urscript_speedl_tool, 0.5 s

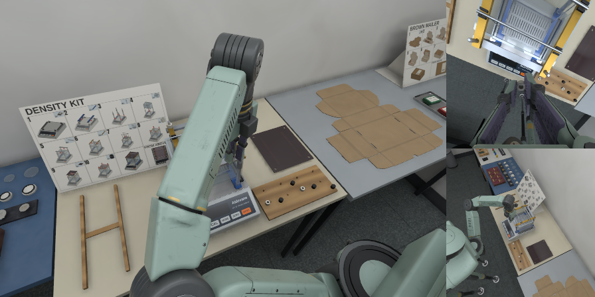R 29 434 352, 1 100 0, 68 0 73, 12. Base. Camera 1542, 1 76 65, 100 -1 0

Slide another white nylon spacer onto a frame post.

speedl(in_tool([0.119, -0.152, -0.002, 0.00, 0.00, 0.00]), a=5)
rq_move(254)
set_base([0.000, 0.000, 0.000])
